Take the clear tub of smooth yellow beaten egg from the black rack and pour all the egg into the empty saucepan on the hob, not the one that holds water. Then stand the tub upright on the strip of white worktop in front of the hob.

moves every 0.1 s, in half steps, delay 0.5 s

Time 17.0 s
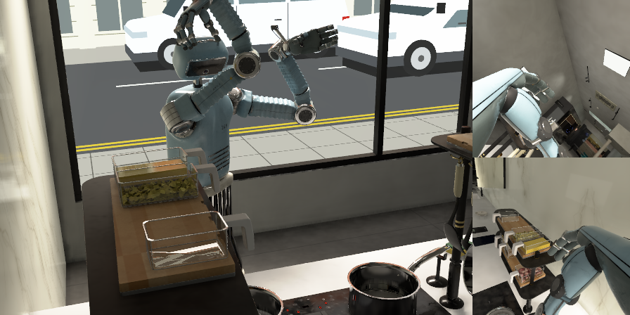C518 R476550682540588475447500415108t516523626i525655627m507655627r489656622l472656603e508577730 L568559753477493403406529520108t516477626i525345627m507345627r489344622l472344603e567643821

hold
R497500492497500497500e502502504
R493500481490502494500t500501500i500499500m500499500r500499500e507508514
R489502464482502490500e512516508
R484506446474502488500i500499500l500499501e516524488
R478508431469502487500t500502500i500498500m500499500r500499500e519532472
R475512420466504487500t500505501i500496501m500498500r500498500l500498502
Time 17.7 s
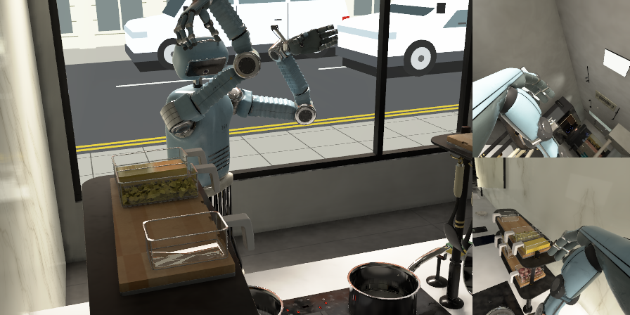C518 R476550682540588475447500415108t516523626i525655627m507655627r489656622l472656603e508577730 L568559753477493403406529520108t516477626i525345627m507345627r489344622l472344603e567643821

R473514410464502487500t500503501i500498501r500498500
R469518404464500490500t500508502i500494502m500496501r500497500e512548428
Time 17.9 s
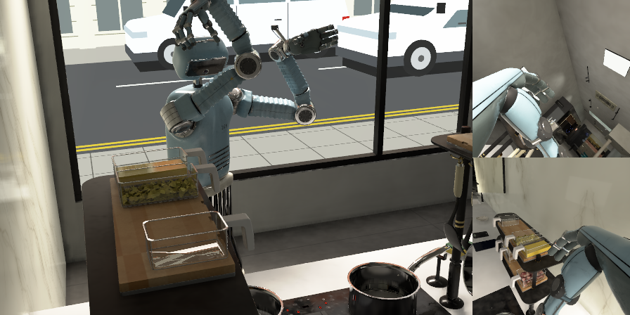C518 R475550679543585470446497416108t516523626i525655627m507655627r489655622l472656603e509577731 L568559753477493403406529520108t516477626i525345627m507345627r489344622l472344603e567643821

R466522402466500494500t500501500i500499500m500499500e503554402
R465526398469498499500t500510500i500491501m500494501r500497500l500499501e496554401
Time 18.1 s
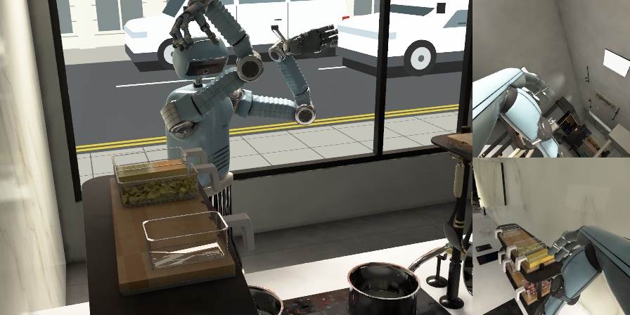C518 R474551672547580462446491416108t516524626i525654627m507654627r489655622l472655603e510579730 L568559754477493403406529520108t516477626i525345627m507345627r489344622l472344603e567643821

R465530398472494505500t500498498i500500498m500498499
R462532401476490509500t500499499i500502499m500499500 L497500500
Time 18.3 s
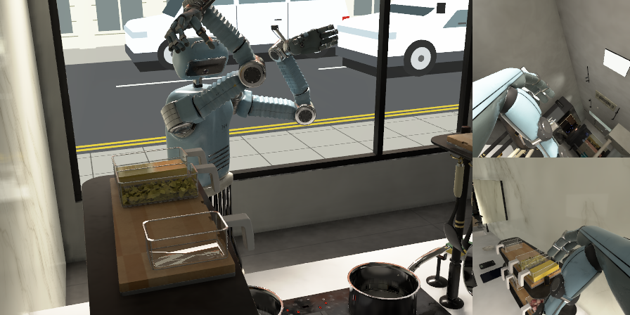C518 R471552662550572452445484418108t516527627i525652628m507653627r489654622l472654604e512583726 L568559753477493403406529520108t516477626i525345627m507345627r489344622l472344603e567643821

R460534406481488513500t500496499i500503499m500500499r500498500l500501499
R460538406486484517500t500499500i500500499m500499500r500499500l500499501
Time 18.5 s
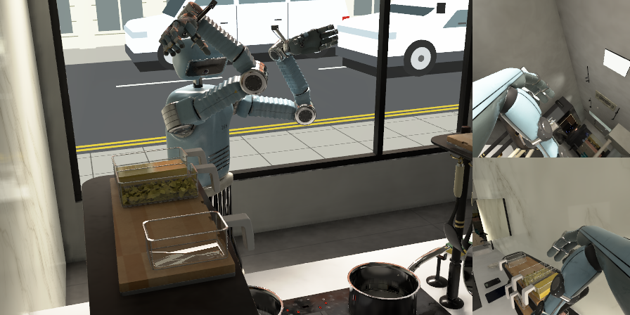C518 R468553652553563443445475421104t516530628i525649629m507651628r489652622l472654605e514587719 L568559754477493403406529520108t516477626i525345627m507345627r489344622l472344603e567643821

R461542405492480522500t500501502i500497500m500497500r500497500l500497501
R460544406497478524500t500504501m500499500l500497500
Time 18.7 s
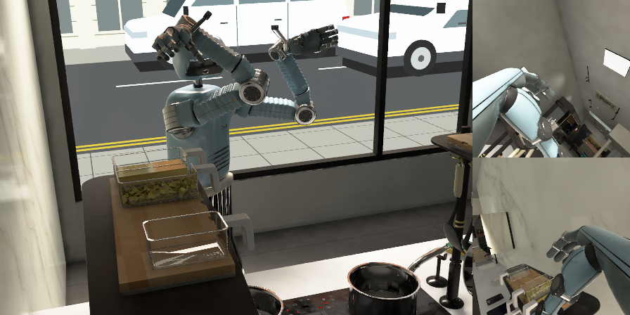C518 R465556640554557438446466423097t516533628i525646629m507649628r489651622l472653605e513593709 L568559753477493403406529520108t516477626i525345627m507345627r489344622l472344603e567643821

R462544416502476525500t500501501i500498500m500498500
R465542427505474525500i500499500r500499500
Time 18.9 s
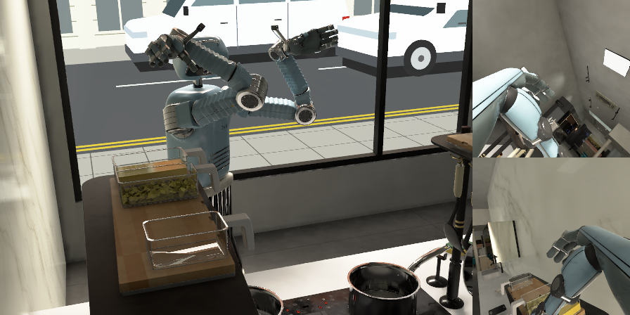C518 R461559629554554436452458423101t516531627i525648628m507649627r489650622l472653606e511596701 L568559753477493403406529520108t516477626i525345627m507345627r489344622l472344603e567643821

R469538436507474525500t500502501i500498500
R472536441509474524500t500500501i500501500
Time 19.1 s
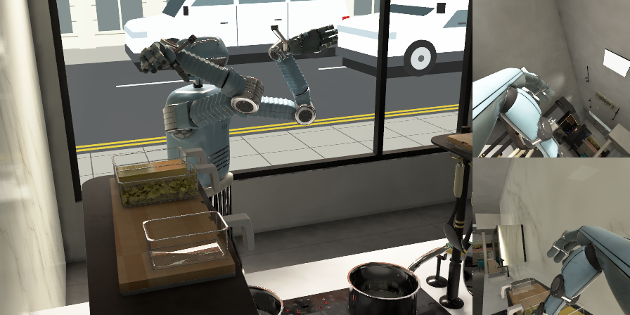C518 R457564619555555437460451422101t516530627i525647627m506648627r489649622l472652606e507597693 L568559753477493403406529520108t516477626i525345627m507345627r489344622l472344603e567643821

R474536445512474523500t500502499i500501500
R475536449512474523500i500501500
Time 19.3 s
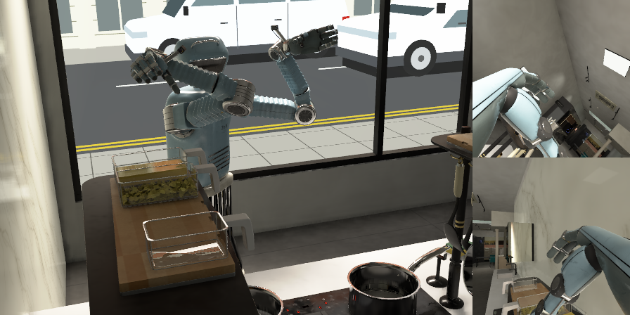C518 R453569609555561442472448419097t516533628i525646628m506647627r489647622l472649607e501596685 L567559753477493403406529520108t516477626i525345627m507345627r489344622l472344603e567643821

R478534455512474523500
R480530459513476522500t500500499
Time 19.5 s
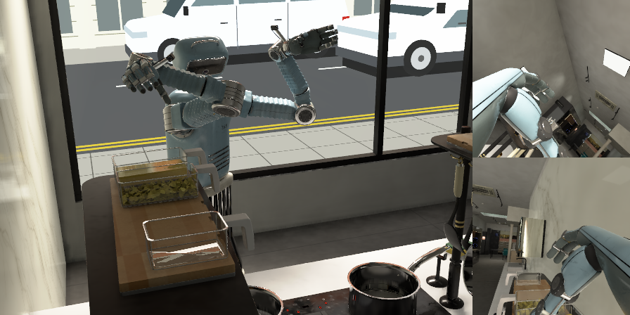C518 R449573602554567449486448416097t516532628i525645627m506646627r489647622l472649606e493595678 L567559753477493403406529520108t516477626i525345627m507345627r489344622l472344603e567643821

R484526467511480518500
R487520478508484512500
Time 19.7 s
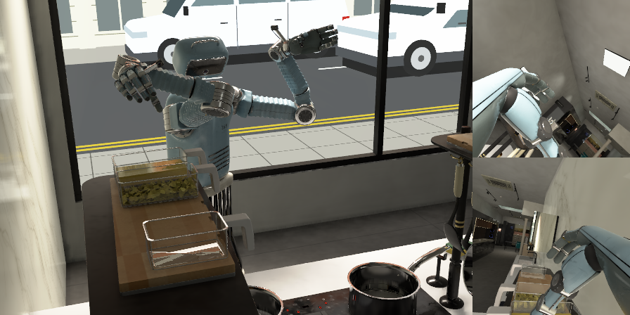C518 R446578596552574458499451413096t516533629i525645627m506646627r489646622l472649606e484594672 L567559753477493403406529520108t516477626i525345627m507345627r489344622l472344603e567643821

R494512489505490507500
R498504496
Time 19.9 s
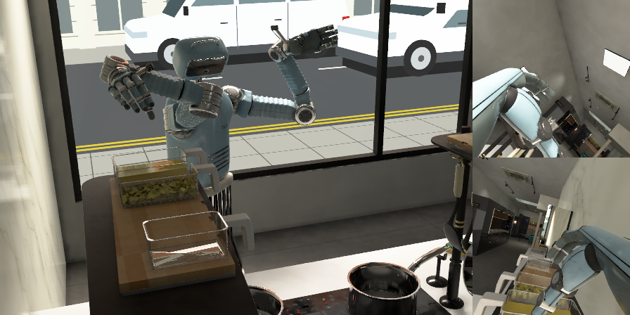C518 R444582591549580467512456411096t516533628i525646628m506646627r489646622l472649606e476594668 L567559753477493403406529520108t516477626i525345627m507345627r489344622l472344603e567643821

hold
hold
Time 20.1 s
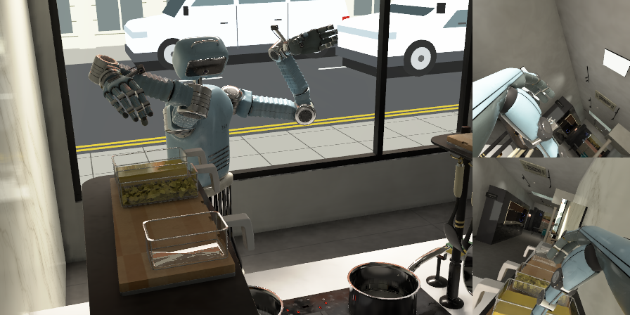C518 R442585587546586475523462411096t516533627i525646628m506646627r489646622l472649606e467593664 L567559753477493403406529520108t516477626i525345627m507345627r489344622l472344603e567643821

R501498498
R503498484
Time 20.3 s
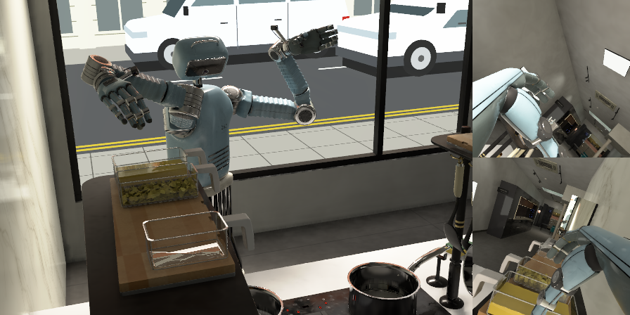C518 R440587585543588480530465411097t516532627i525646628m506646627r489646622l472649606e461593663 L567559753477493403406529520108t516477626i525345627m507345627r489344622l472344603e567643821

R506498466
R509510450
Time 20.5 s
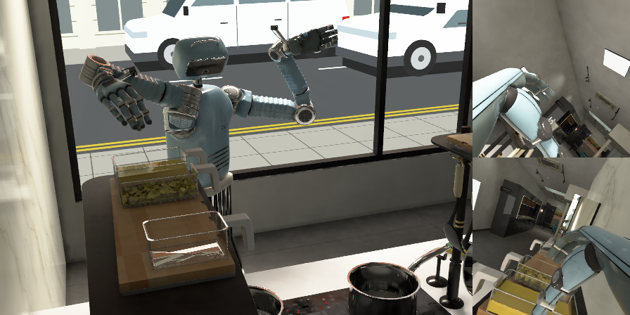C518 R440588585543588481530466411097t516532627i525646628m506646627r489646622l472649606e460593663 L567559753477493403406529520108t516477626i525345627m507345627r489344622l472344603e567643821

R512528444
R507552458
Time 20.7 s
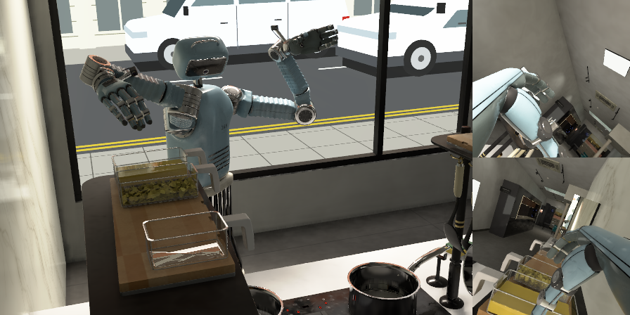C518 R441588585543588481530466411097t516532627i525646628m506646627r489646622l472649606e460593663 L568559753477493403406529520108t516477626i525345627m507345627r489344622l472344603e567643821

R504566480e516528490
R502564494
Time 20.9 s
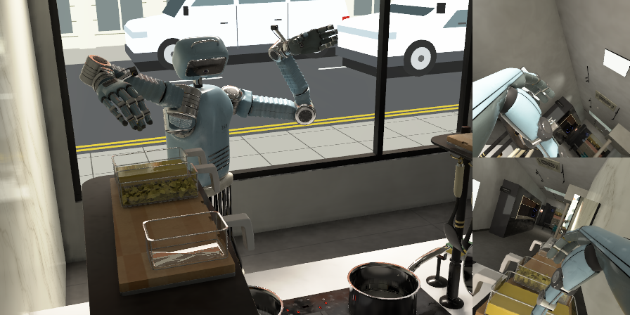C518 R441587582543588481530466411097t516532627i525646628m506646627r489646622l472649606e460593662 L567559753477493403406529520108t516477626i525345627m507345627r489344622l472344603e567643821

R502552501
R500540503
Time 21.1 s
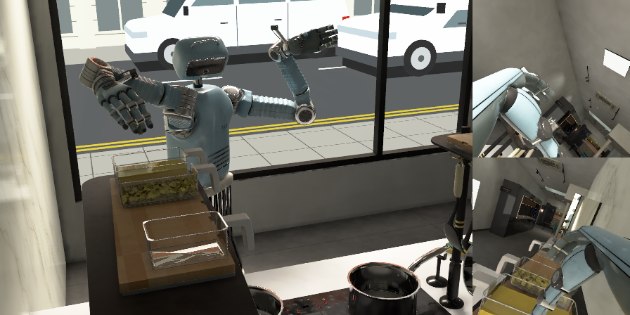C518 R442589576543588481531466411097t516532627i525646628m506646627r489646622l472649606e457594662 L567559753477493403406529520108t516477626i525345627m507345627r489344622l472344603e567643821

R500534500502500501500
R498530499
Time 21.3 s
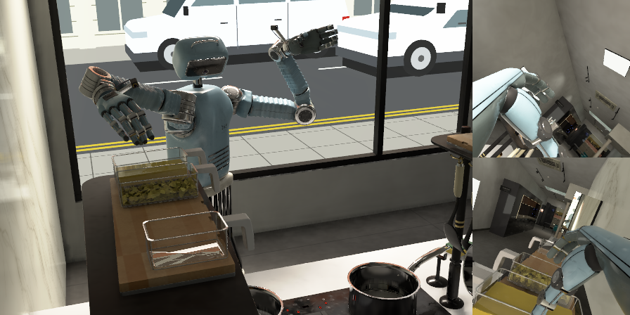C518 R443596572543588481530466411097t516532627i525646628m506646627r489646622l472649606e456597661 L567559753477493403406529520108t516477626i525345627m507345627r489344622l472344603e567643821

R499526502
R500516503
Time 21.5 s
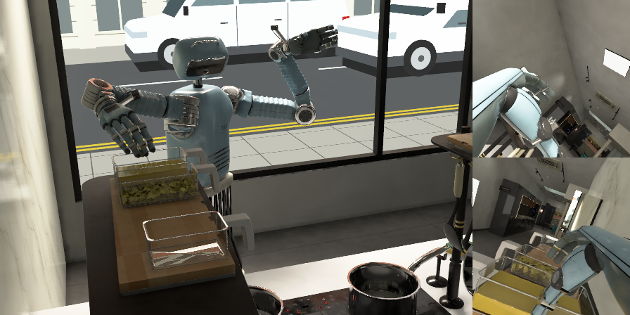C518 R443602572544588480530465411097t516532627i525646628m506646627r489646622l472649606e459600660 L567559753477493403406529520108t516477626i525345627m507345627r489344622l472344603e567643821

hold
hold
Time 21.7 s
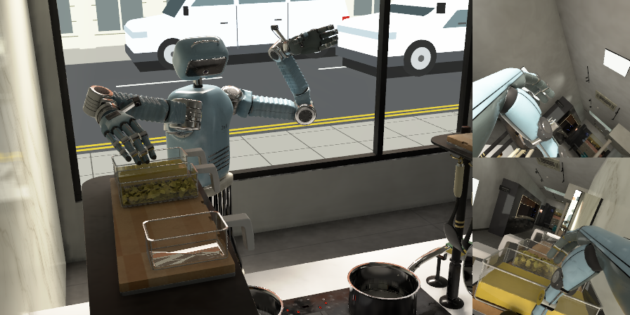C518 R443606572543588480530465411097t516532627i525646628m506646627r489646622l472649606e461602659 L567559753477493403406529520108t516477626i525345627m507345627r489344622l472344603e567643821

Rt500505500i500495500m500495500r500495500
hold
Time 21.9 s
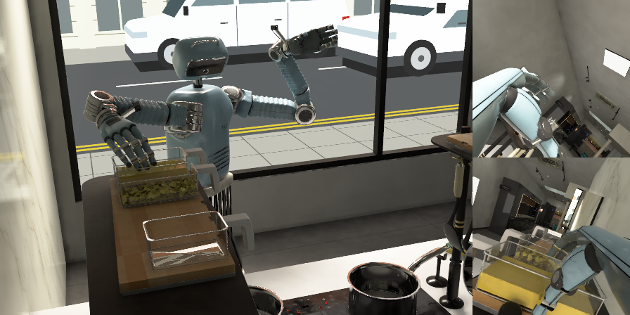C518 R443610572543588481530466411097t516532627i525646628m506646627r489646622l472649606e461604659 L567559753477493403406529520108t516477626i525345627m507345627r489344622l472344603e567643821

Ri500495500m500495500r500495500
Rt500499500i500495500m500495500r500495500
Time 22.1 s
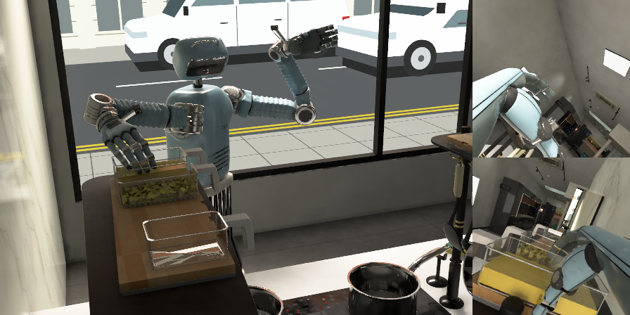C518 R443611572543588481530466411097t516532627i525646628m506646627r489646622l472650606e462605659 L567559753477493403406529520108t516477626i525345627m507345627r489344622l472344603e567643821

Rt500499500i500501500m500495500r500495500
Ri500501500m500499500r500495500
Rt500509501i500495501m500499500l500499501
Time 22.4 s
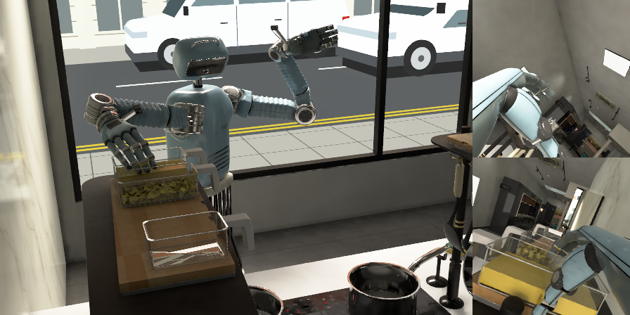C518 R443611572543588481530466411095t516533627i525645627m506645627r489645622l472650606e462605659 L567559753477493403406529520108t516477626i525345627m507345627r489344622l472344603e567643821

Rt500518502i499487501m500496500r500497501l500498501
Rt500524502i499482502m500492501r500495501
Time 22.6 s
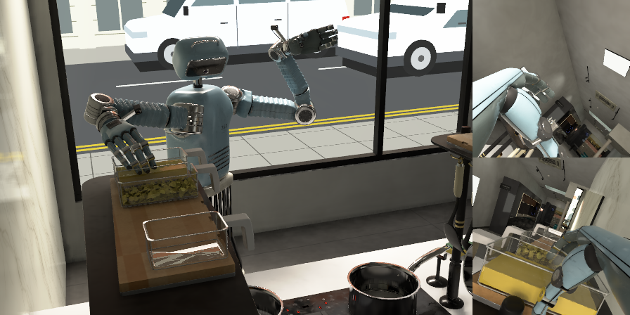C518 R443611572543588481530466411088t516536627i525642627m506641627r489641622l472650606e462605659 L567559753477493403406529520108t516477626i525345627m507345627r489344622l472344603e567643821

Rl500498501
Rt500522501i499482501m500490500
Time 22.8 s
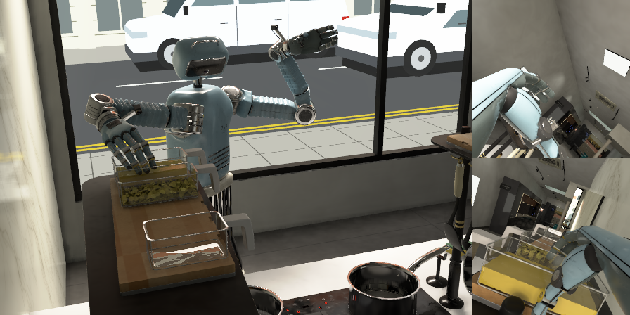C518 R443611572543588481530466411089t516535627i525642627m506638627r489638622l472650606e462605659 L567559753477493403406529520108t516477626i525345627m507345627r489344622l472344603e567643821

Rl500498502
hold
R500498500
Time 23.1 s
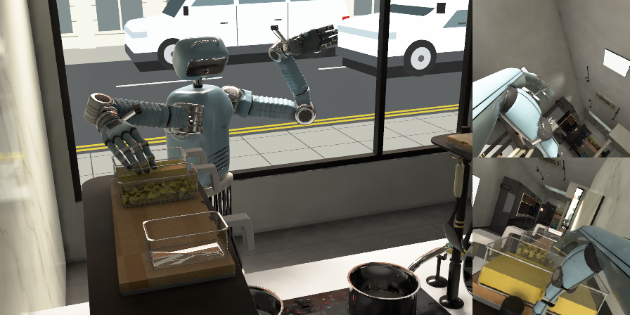C518 R443611572543588481531466411085t516538627i525640627m506639627r489638622l472649606e462605659 L567559753477493403406529520108t516477626i525345627m507345627r489344622l472344603e567643821

R500496500
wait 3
R499484502
R500470503
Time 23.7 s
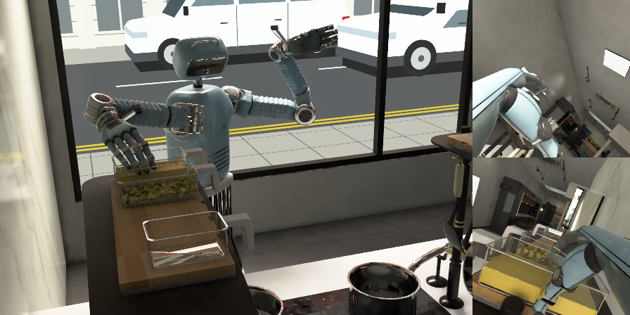C518 R443611572543588481530466411081t516541628i524640627m506638627r488638622l472649606e462605659 L567559753477493403406529520108t516477626i525345627m507345627r489344622l472344603e567643821

R503452508
R511438515500502500500
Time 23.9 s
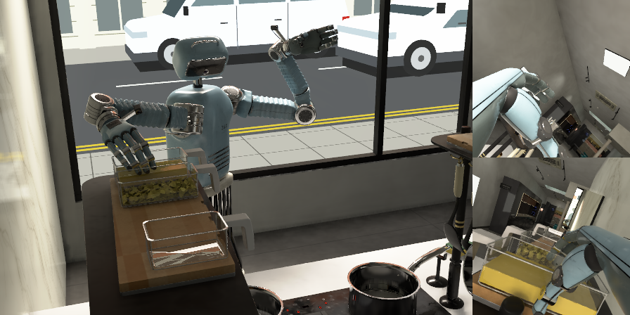C518 R443611572543588481530466411081t516541628i524640627m506638627r488638622l472649606e462605659 L567559753477493403406529520108t516477626i525345627m507345627r489344622l472344603e567643821

R537438527498508499500
R566446539498512499500e584488528
R591464545500514500500e606498540
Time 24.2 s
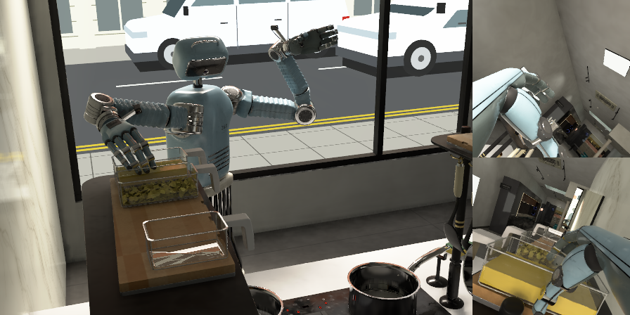C518 R443610572543588481530466411081t516541628i524640627m506638627r488638622l472649606e462605659 L567559753477493403406529520108t516477626i525345627m507345627r489344622l472344603e567643821

R604482545500516500500 L505500504
R606496542500516500500
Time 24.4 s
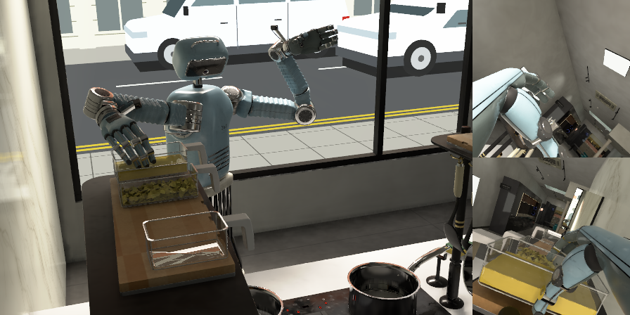C518 R444606572543588481530466411081t516541628i524640627m506638627r488638622l472649606e461603659 L567559753477493403406529520108t516477626i525345627m507345627r489344622l472344603e567643821

R605502541500516500500
R605506538501516498500
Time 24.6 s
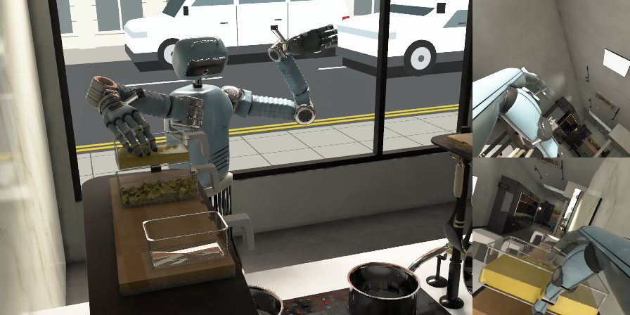C518 R446599574542588480528466410081t516541628i524640627m506638627r488638622l472649606e465600661 L567558753477493403406529520108t516477626i525345627m507345627r489344622l472344603e567643821

R606510537501514498500
R606512534500514500500
